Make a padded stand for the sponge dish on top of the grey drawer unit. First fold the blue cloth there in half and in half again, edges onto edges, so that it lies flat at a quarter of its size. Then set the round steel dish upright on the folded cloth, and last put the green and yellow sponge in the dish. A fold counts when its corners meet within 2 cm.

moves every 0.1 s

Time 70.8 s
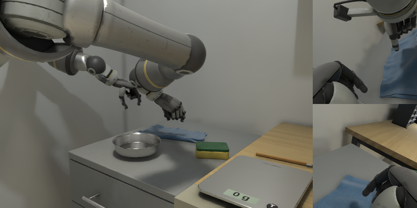C512 R518564495518591538590500457025t512513604i513565605m506537562r492534556l482533550e517504419 L477555516520598505406521474023t513486605i512435605m505463563r492466556l482468550e370497517

L500501500
hold
R499503501498500501500 L500501504501500501500
R498507504495500502500 L499502512504499501500
R496512507492499504500 L499502522507499502500
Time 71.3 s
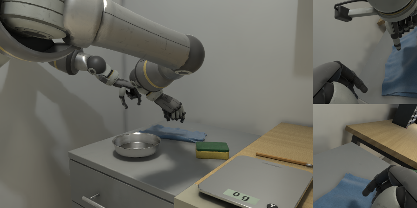C512 R517564496517592536590500457025t512513604i513565605m506537562r492534556l482533550e516504420 L477555517520598507406521474023t513486605i512435605m505463563r492466556l482468550e371497517

R496516509490499505500 L499504531509498504500e505494501
R496515509490500505500 L499503537510498504500e508493501
R497512506491500504500 L499503541512498505500e508495501
R498511504493500503500 L498504540512498505500e509498501
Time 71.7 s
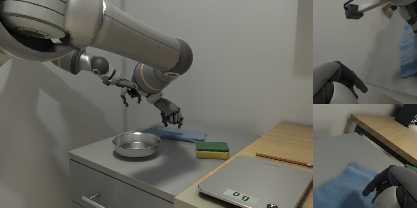C512 R515571499510597522590500457025t512513604i513565605m506537562r492534556l482533550e510506427 L476557534513596523405519475023t513486605i512435605m505463563r492466556l482468550e373495518

R499513503 L499504536511498504500e508499501
R499514502 L499502529508498503500
R499514500 L499501520506499502500
R500510500 L500501512504499501500
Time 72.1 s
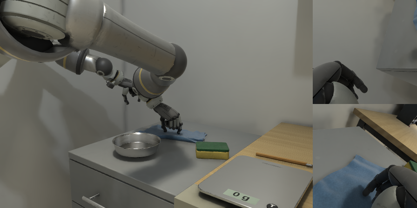C512 R515576500509598518590500457025t512513604i513565605m506537562r492534556l482533550e507509429 L476557546508593535405518474023t513486605i512435605m505463563r492466556l482468550e376494518

R500505500
hold
hold
Rt500503500i500497500
R500504500499500499500t500504500i500495500
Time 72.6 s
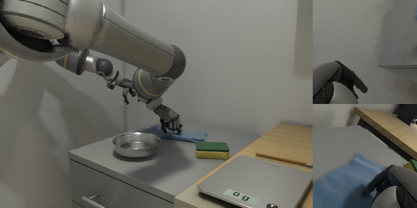C512 R515577500509598519590500457025t512514604i513565605m506537562r492534556l482533550e507510429 L476558548507593537405518474023t513486605i512435605m505463563r492466556l482468550e377495518

hold
Rt500504500i500496500
Rt500504500i500496500
Ri500496500 L500500501
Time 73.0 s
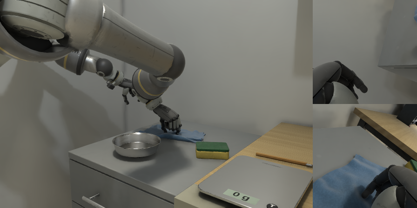C512 R515577500510598519591499457020t513516604i513561605m506537562r492534556l482533550e506510429 L476558548507593537405518474023t513486605i512435605m505463563r492466556l482468550e377495518

R501504499t500504500i500496500
Rt500504500i500496500
Rt500504500i500496500
Rt500504500i500496500
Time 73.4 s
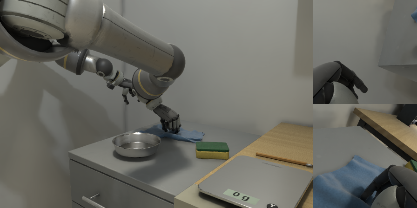C512 R515577500510598519590499457016t513518604i513557605m506537562r492534556l482533550e506510429 L476558548507593537405518474023t513486605i512435605m505463563r492466556l482468550e376495518

Rt499504500i500495500
Rt499504500i500495500
Rt499504500i500495500
Rt500504500i501495500
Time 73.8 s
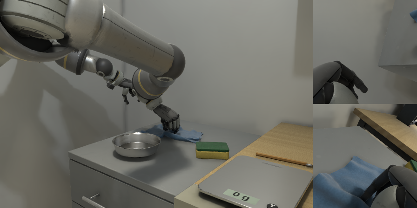C512 R515577500510598519590499457009t513522604i513551605m506537562r492534556l482533550e506510429 L476558548507593537405518474023t513486605i512435605m505463563r492466556l482468550e376495518

Rt500505500i501495500
Rt499505500i500495500
Rt499505500i500495500
Rt499505500i501495500
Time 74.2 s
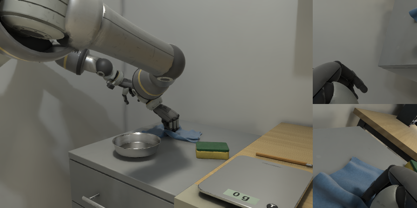C512 R515577500510598519590499457003t514526605i513546606m506537562r492534556l482533550e506510429 L476558548507593537405518474023t513486605i512435605m505463563r492466556l482468550e376495518

Rt499505500i501494499
Rt499505500i501494499
Rt499505500i501495498
R501504499t499504499
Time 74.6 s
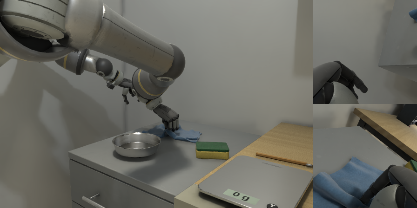C512 R515577500510598519591499457000t514529605i514543605m506537562r492534556l482533550e506510429 L476558548507593537405518474023t513486605i512435605m505463563r492466556l482468550e376495518

Rt499508497i501491497m500500498r500500498l500500499
Rt500513495i502487495m500500497l500500498
Ri502486494r500500497
Rm500500497l501500498
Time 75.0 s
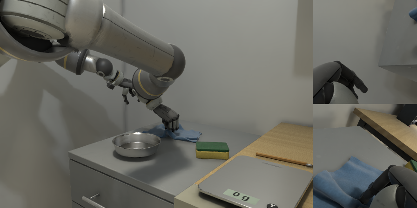C512 R515577500510598519590499457000t514529605i517542605m506537560r492534553l482533548e506510429 L476558548507593537405518474023t513486605i512435605m505463563r492466556l482468550e376495518

Rm500500497r500500498l501500498
Rr500500498
Rm500500497r500500498l500500498
R500501500r500500498l500500498
R497493501m500500498r500500498
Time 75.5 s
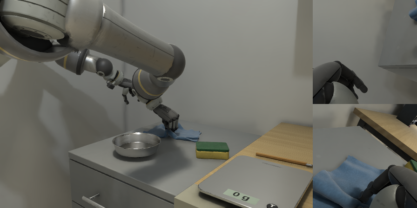C512 R515577500510598518590499457000t514530605i518542605m506537556r492534551l483533545e506510429 L476558548507593537405518474023t513486605i512435605m505463563r492466556l482468550e376495518

R494482503m500500498r500500498l500500498
R490471505501500500500r499500498
R487465505m500501498l500501499
R485463506500500501500r500501499
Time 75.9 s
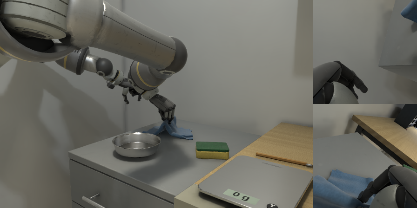C512 R511566502510598519591499457000t514530605i518542605m506537554r492534548l482533544e508504430 L476557548507593537405518474023t513486605i512435605m505463563r492466556l482468550e376494518

R484462508500500502500r500501499
R483461508501500502500r500501499l500501499
R485465507501500503500r500501499e499479506
R494481503502500506500e504483500
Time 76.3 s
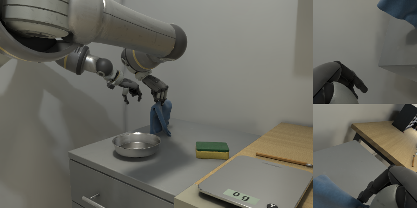C512 R504550505506598520590503457000t514530605i518542605m506538553r492535547l482535543e508496433 L476558548507593537405518474023t513486605i512435605m505463563r492466556l482468550e376494518

R504499499503500508500r500501499e510494491
R514517493504500510500
R520527490505500511500
R525528488505500511500
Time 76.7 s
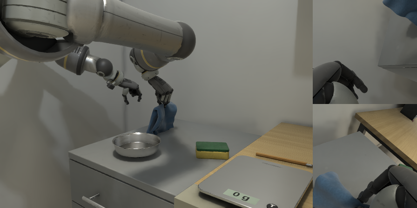C512 R508555503493596526589518458000t514530605i518542605m506538553r492536547l482535543e513497427 L476558548507593537405518474023t513486605i512435605m505463563r492466556l482468550e376495518

R527526488505500510500
R528525487505500509500e514517474
R527525487504500508500e511517475
R525521488503500507500
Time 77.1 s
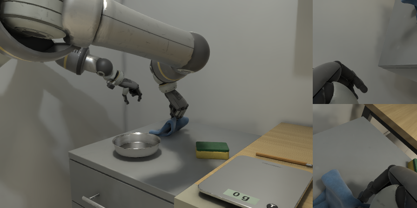C512 R519565498480592533585533460000t514530605i518542605m506538553r492536547l482535543e519504416 L476558548507593537405518474023t513486605i512435605m505463563r492466556l482468550e376494518

R522517490503500506500
R520515491503500505500
R518515491502500504500
R516513492502500504500
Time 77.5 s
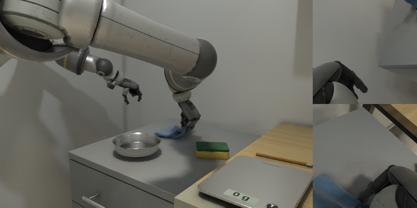C512 R527571494473589536583540461000t514530605i518542605m506538553r492536547l482535543e522507409 L476558548507593537405518474023t513486605i512435605m505463563r492466556l482468550e376494518

R513510494501500503500
R508505496
hold
hold
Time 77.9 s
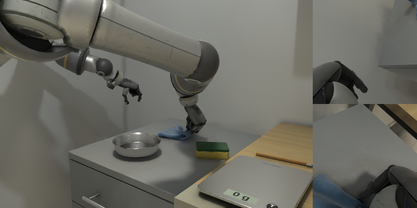C512 R532575492470588537581543462000t514530605i518542605m506538553r492536547l482535543e523508407 L476558548507593537405518474023t513486605i512435605m505463563r492466556l482468550e376494518

L501501499
L505502497501503499500
L510503494502508498500
L516505490502512497500
